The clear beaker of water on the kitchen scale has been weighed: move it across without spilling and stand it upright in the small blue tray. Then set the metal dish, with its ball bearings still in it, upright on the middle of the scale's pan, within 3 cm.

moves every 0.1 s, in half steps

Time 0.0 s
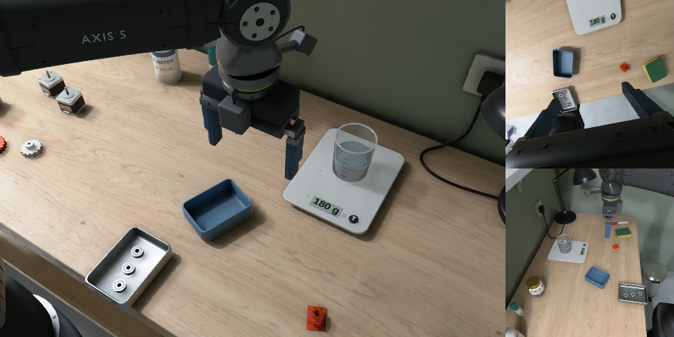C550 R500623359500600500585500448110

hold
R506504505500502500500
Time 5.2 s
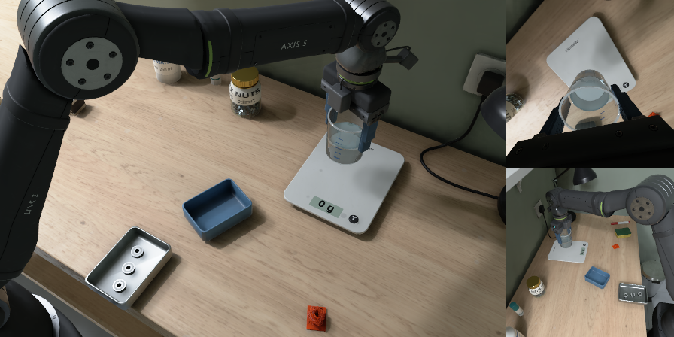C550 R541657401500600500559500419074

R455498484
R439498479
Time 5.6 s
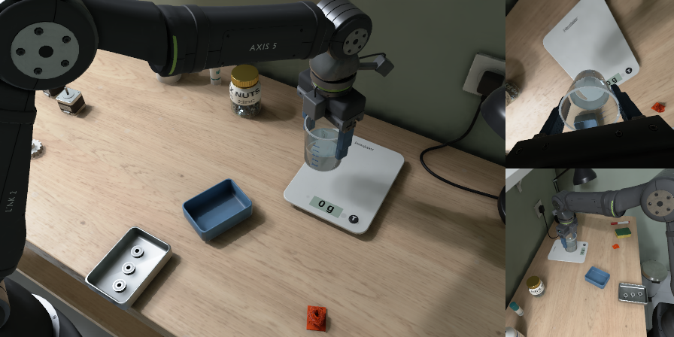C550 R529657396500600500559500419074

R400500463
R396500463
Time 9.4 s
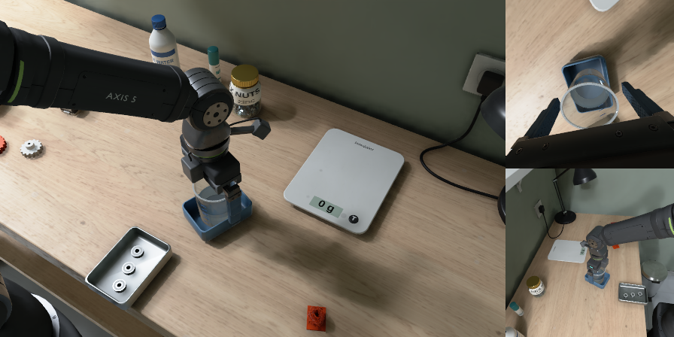C550 R482673380500600500559500419110

R464446473496490505500
R442458454491482509500
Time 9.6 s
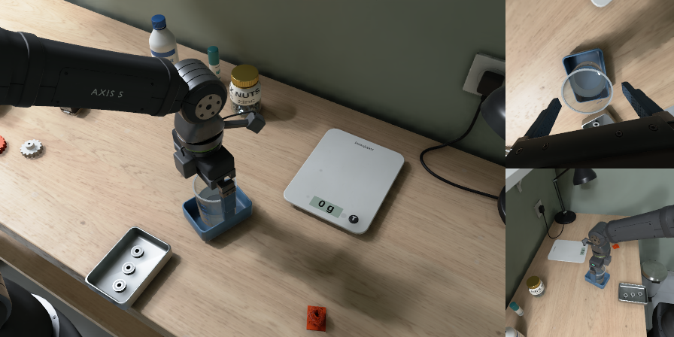C550 R479667377499600499561500421110

R425478439491478511500
R416498433490476513500
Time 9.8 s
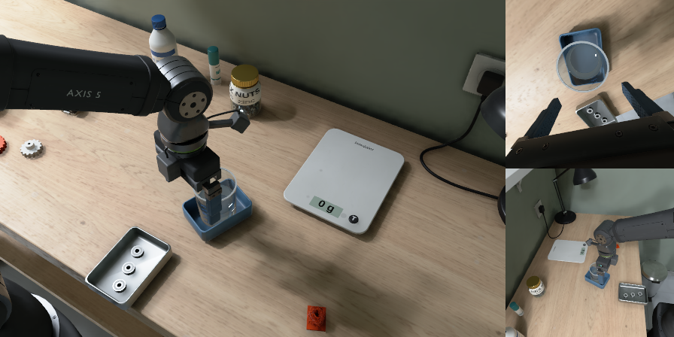C550 R473664373496600496566500425110

R415512432488474512500
R415524432486474511500
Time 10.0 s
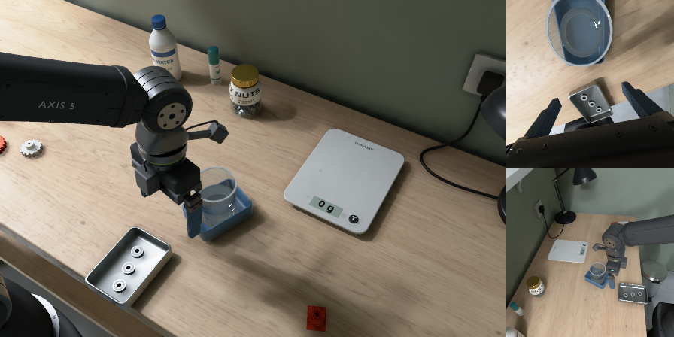C550 R463665364492599491574500433110

R420530435487476509500
R433536445489478510500
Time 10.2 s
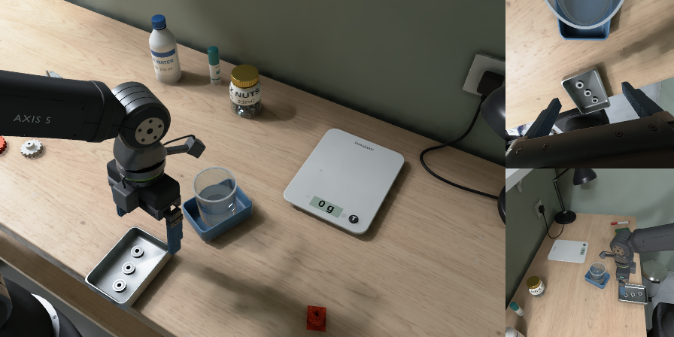C550 R456667359490599487578499438110

R448538456490482508500
R469536472493488506500
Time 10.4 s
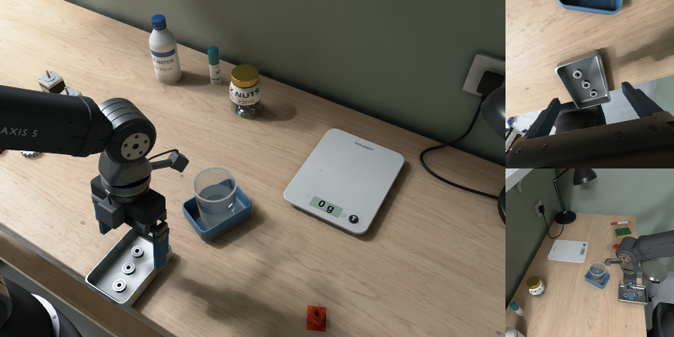C550 R448672352488597481584500445110

R484530488497494503500
R494518495
